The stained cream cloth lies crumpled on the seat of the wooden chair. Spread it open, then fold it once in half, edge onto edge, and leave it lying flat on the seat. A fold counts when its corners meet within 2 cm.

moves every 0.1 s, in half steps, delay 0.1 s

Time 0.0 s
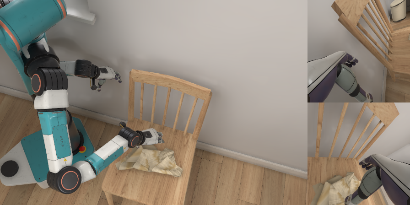C561 R505871398500600500588500548093t515490622i521603619m504605623r487605619l472601598e428797331 L455858467500600500412500452093t515510622i521397619m504395623r487394619l472399598e359836481

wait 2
Ri501500500r500493502l500498501
Ri502500500m501500500r500464501l501481507
Rm502500500r501442485l504457503
Rm502500500r503439464l509440482
Ri501500500r504461461l509451468
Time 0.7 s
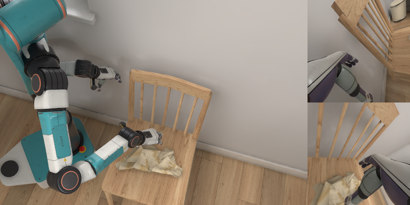C561 R505871398500600500588500548093t515490622i523603619m505605623r487571621l473582605e428797331 L455858467500600500412500452093t515510622i521397619m504395623r487394619l472399598e359836481

Rr503483472l507474470
Rl503492483
Rr500499495
hold
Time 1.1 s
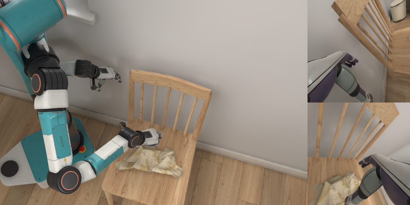C561 R505871398500600500588500548093t515490622i524603619m506605623r491532581l481533573e428797331 L455858467500600500412500452093t515510622i521397619m504395623r487394619l472399598e359836481

Rr500500498l501500499 Li501500500r500508502l500502501
Li502500500m501500500r500536501l501519507
Li502500500m502500500r501558485l504543503
Lr503561465l509560482
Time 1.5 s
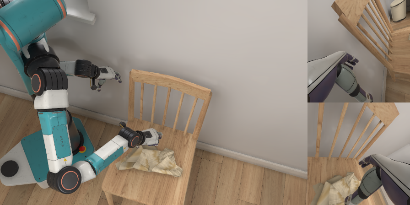C561 R505871398500600500588500548093t515490622i524603619m506605623r491532579l482532571e428797331 L455858467500600500412500452093t515510622i523397619m505395623r487416622l472409603e359836481

Lr504539462l509549468
Lr503517472l507526470
Lr501503489l503508483
Lr500501495
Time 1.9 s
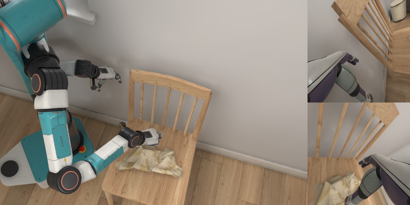C561 R505871398500600500588500548093t515490622i524603619m506605623r491532579l482532571e428797331 L455858467500600500412500452093t515510622i523397619m506395623r491468583l481466575e359836481

R493506496504502505500t500504500i500497501m500496500
R483516489510508514500t500507500i500494502m500493500 Lr500501497
R475526483514510522500t500510500i500491503m500490500
R472530484518512524500t500511500i500492502m500489500
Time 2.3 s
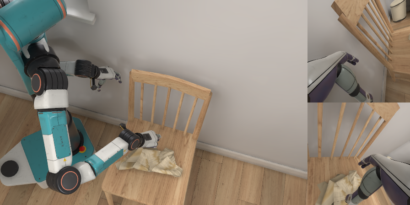C561 R502873397493600505589504545089t515495622i524599621m506600623r491532579l482532571e428796330 L455858467500600500412500452093t515510622i523397619m506395623r491468579l482468571e359836481

R471532483517512526500t500511500i500491502m500489500
R470532480517512526500t500511500i500491501m500489500
R470532480518514527500t500510500i500490501m500489500
R468534479518514527500t500507500i500489500m500489500
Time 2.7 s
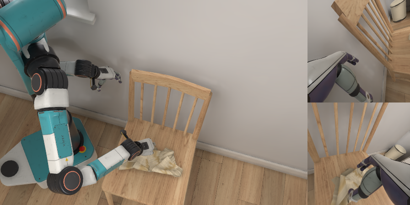C561 R495880393475595519591516538064t515508622i524588623m506586623r491532579l482532571e431791327 L455858467500600500412500452093t515510622i523397619m506395623r491468579l482468571e359836481

R468532479518512527500t500506500i500489500m500489500
R468532479517512526500t500505500i500489500m500489500
R472532481516510523500t500506500i500490500m500495500
R471530486514506519500t500507500i500495500m500495500
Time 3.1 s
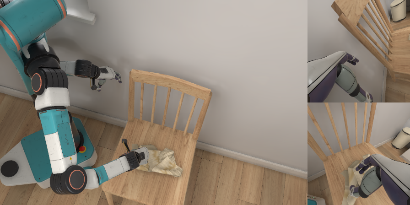C561 R488888389459585534590530532042t515516622i524574623m506573623r491532579l482532571e435788327 L455858467500600500412500452093t515510622i523397619m506395623r491468579l482468571e359836481

R473524489511498509500t500507500i500496500
R478518493506490499500t500503500i500499500m500499500
R481516497501482491500t500507498i499494499m500494498r500499498l501500499
R484512499497476486500t500501500i500499500m500499500r500500499l501500500
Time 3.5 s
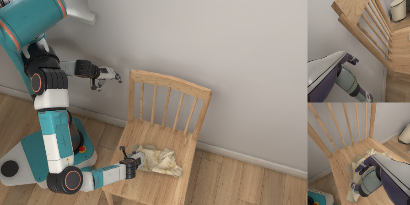C561 R482893387454580538587532538032t515523622i524569623m506570623r491532579l482532571e430793328 L455858467500600500412500452093t515510622i523397619m506395623r491468579l482468571e359836481

R486510500497474483500t500502500i500499500m500499500
R486510500498472482500t501509498i500497499m500497499r500499497l501500499
R483510501496470481500t500501500i500501500m500501500r500500499l500500501
R483508501496472481500i500502500r499500500l500500501
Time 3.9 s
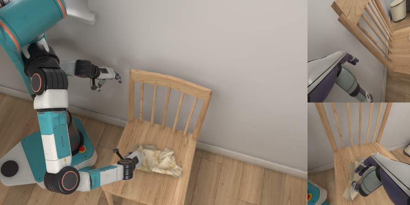C561 R479896386459587527581521555022t516529621i523566622m506566622r491531577l482532570e427796329 L455858467500600500412500452093t515510622i523397619m506395623r491468579l482468571e359836481

R484508502496472481500r500500501
R484510502496470481500
R483512501498470482500
R484510499497472483500
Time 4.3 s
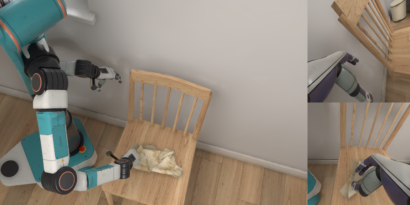C561 R476898386467593516569512572027t515526622i524569623m506569623r491531579l482532571e424797330 L455858467500600500412500452093t515510622i523397619m506395623r491468579l482468571e359836481

R484510499497472483500
R483510501498472482500
R484510499498472482500
R486510500498470482500
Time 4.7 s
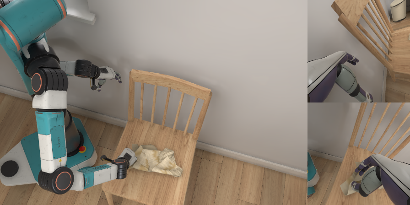C561 R472901386478597508553505585027t515526622i524569623m506569623r491531579l482532571e421799331 L455858467500600500412500452093t515510622i523397619m506395623r491468579l482468571e359836481

R486510500497470483500
R484510499497472483500
R484510499497472483500
R484510499498472484500
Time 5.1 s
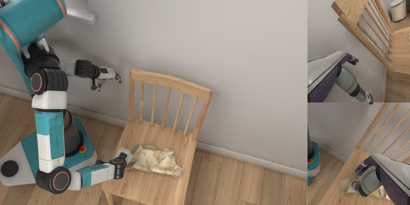C561 R470903385490599502533501594027t515526622i524569623m506569623r491531579l482532571e418801332 L455858467500600500412500452093t515510622i523397619m506395623r491468579l482468571e359836481

R486508500499476487500
R488506499498482489500
R493504500498488492500
hold
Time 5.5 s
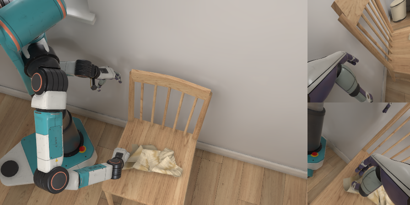C561 R467905385499600500517500599027t515526622i524569623m506569623r491531579l482532571e416801332 L455858467500600500412500452093t515510622i523397619m506395623r491468579l482468571e359836481

hold
R500504500
R498524499
R497544501
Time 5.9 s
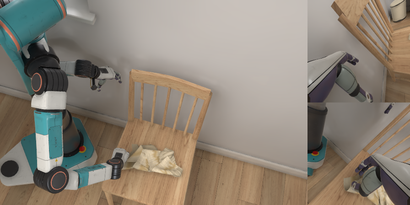C561 R467906385500600500516500599027t515526622i524569623m506569623r491531579l482532571e416802333 L455858467500600500412500452093t515510622i523397619m506395623r491468579l482468571e359836481

R497546501
R497540501
R498530499
R500520500
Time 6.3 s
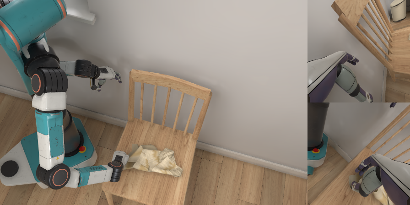C561 R467916385500600500516500599027t515526622i524569623m506569623r491531579l482532571e415809338 L455858467500600500412500452093t515510622i523397619m506395623r491468579l482468571e359836481

R500510500
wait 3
R500500500
hold
R499502502
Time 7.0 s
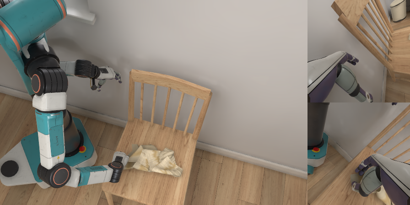C561 R467918385500600500516500599027t515526622i524569623m506569623r491531579l482532571e415811340 L455858467500600500412500452093t515510622i523397619m506395623r491468579l482468571e359836481

R500504500
hold
R500500500
hold
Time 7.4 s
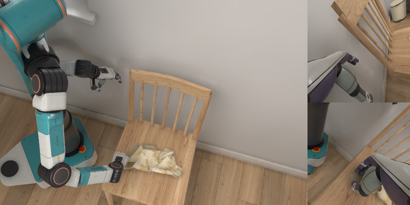C561 R467919385500600500516500599027t515526622i524569623m506569623r491531579l482532571e415812341 L455858467500600500412500452093t515510622i523397619m506395623r491468579l482468571e359836481

hold
R500502500
hold
R500502500
R500504500
hold
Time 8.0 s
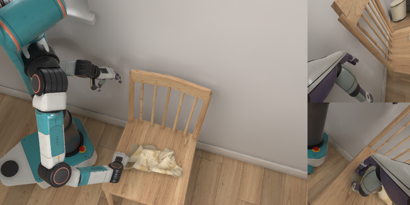C561 R467919385500600500516500599027t515526622i524569623m506569623r491531579l482532571e415812341 L455858467500600500412500452093t515510622i523397619m506395623r491468579l482468571e359836481

R500504500
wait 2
Rt499501500m500499500
Rt499505500i500497500m500496500
hold
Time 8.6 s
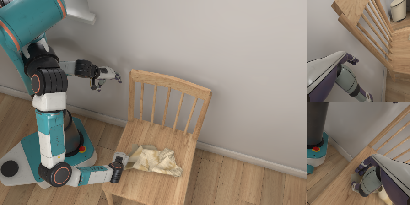C561 R467919385500600500516500599028t516526622i524569623m506568622r491531579l482532571e415812342 L455858467500600500412500452093t515510622i523397619m506395623r491468579l482468571e359836481

Ri500497500m500496500
R497502501t500504500i500497500m500496500
Ri500497500m500496500
Rt500503500i500497500m500496500
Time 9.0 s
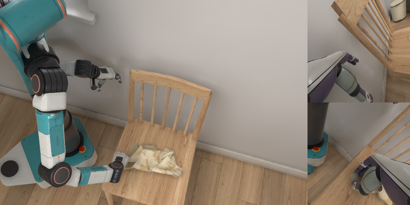C561 R467919385500600500516500599019t515530622i524565623m506563622r491531579l482532571e415812342 L455858467500600500412500452093t515510622i523397619m506395623r491468579l482468571e359836481

R500504500t500503501i500496500m500496501
Rt500504500m500496500
Rt500504500i500497499m500496500
Rt500505500i500496499m500495500
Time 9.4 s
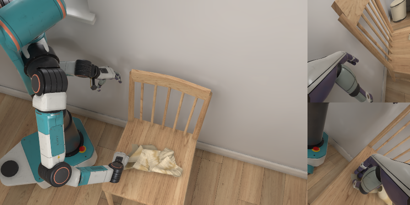C561 R467919385500600500516500599011t515533622i524561623m506558623r491531579l482532571e415812342 L455858467500600500412500452093t515510622i523397619m506395623r491468579l482468571e359836481

Ri500498499
R497502501t500504500i500501500m500496500
Rt500504500m500495500
Rt500504500i500502501m500495500
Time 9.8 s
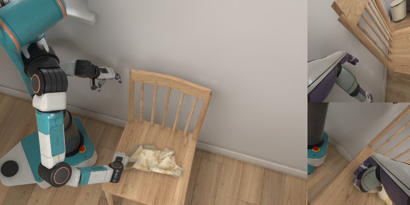C561 R467919385500600500516500599003t515537622i524558622m506553623r491531579l482532571e415812341 L455858467500600500412500452093t515510622i523397619m506395623r491468579l482468571e359836481

R500504500t500504500m500495500
Rt500505500
Rt500501499i500498499
R498504499t500501499i500496499m500498499
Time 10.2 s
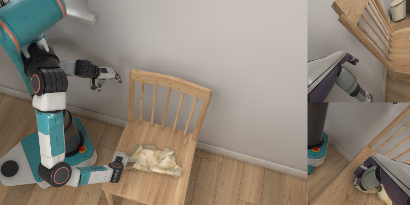C561 R467919385500600500516500599001t515539623i524560622m506550624r491531579l482532571e415812341 L455858467500600500412500452093t515510622i523397619m506395623r491468579l482468571e359836481

Ri500498500
Ri500501500
hold
Ri500498499
Ri500496499
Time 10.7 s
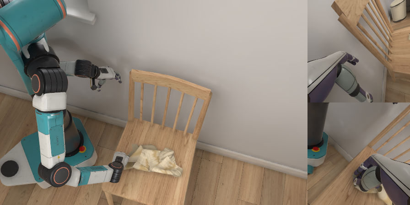C561 R467919385500600500516500599001t515538622i524559622m506549624r491531579l482532571e415812342 L455858467500600500412500452093t515510622i523397619m506395623r491468579l482468571e359836481

R498504499i500497499
Ri500503501
Ri500503501
hold
